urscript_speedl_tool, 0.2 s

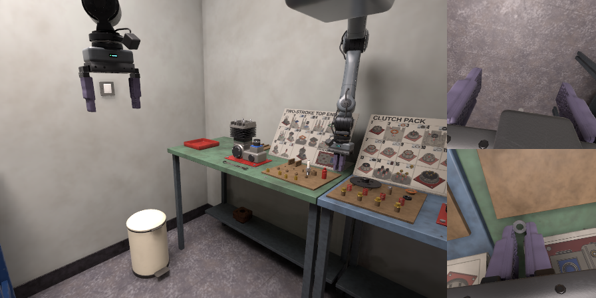R 530 373 1055, 0 100 0, -65 0 76, 14. L -258 41 577, 0 100 0, 70 0 71, 94. Base. Camera 403, 0 25 97, 100 1 0

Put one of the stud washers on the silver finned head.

speedl(in_tool([0.034, 0.154, -0.158, -0.01, 0.00, 0.13]), a=5) # right
rq_move(254) # right
speedl(in_tool([0.000, 0.000, 0.000, 0.00, 0.00, 0.00]), a=5) # left
rq_move(0) # left
set_base([0.000, 0.000, 0.00])
